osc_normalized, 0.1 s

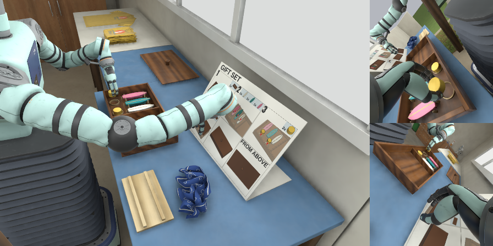R 592 -237 112, -1 0 -100, -12 99 0, 30, tips 13 18 105, 18 60 105, 3 61 105. L 338 178 68, 0 0 -100, -23 97 0, 30, tips 13 -16 104, 18 -59 105, 4 -58 105. Base. Camera 319 -869 677, 26 74 -62, 95 -32 2

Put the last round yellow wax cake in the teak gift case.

[0.000, 0.000, 0.000, 0.000, 0.000, 0.000, 0.24, 0.000, 0.000, 0.000, 0.000, 0.000, 0.000, 0.000, 0.000, 0.000, -0.003, -0.006, -0.050, 0.000, 0.000, 0.000, 0.62, 0.000, 0.000, 0.000, 0.000, 0.000, 0.000, 0.000, 0.000, 0.000, 0.000, 0.000, 0.000]
